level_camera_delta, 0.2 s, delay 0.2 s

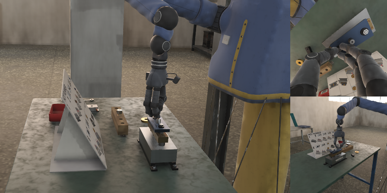R 66 450 1300, 0 100 -1, -48 -1 -88, 0, tips 0 -12 176, 15 12 179, -15 8 177. Base. Camera 604, 2 29 96, 100 -5 0

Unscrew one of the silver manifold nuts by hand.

R498500501500442501500t500505498i500493497m500499499 B500500500
